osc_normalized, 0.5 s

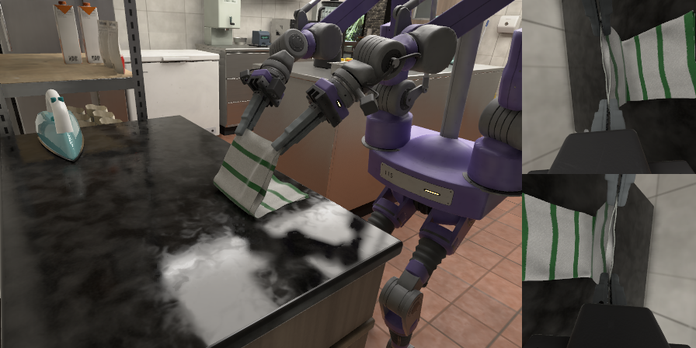R 549 -114 928, 69 27 -67, 69 1 72, 3. L 543 6 932, 70 -25 -67, -69 0 -72, 3. Camera 919 451 1140, -55 -73 -42, -81 58 4

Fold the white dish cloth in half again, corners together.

[-0.176, -0.009, -0.090, 0.000, -0.097, 0.005, 0.90, -0.187, -0.005, -0.086, -0.009, -0.092, 0.026, 0.90]
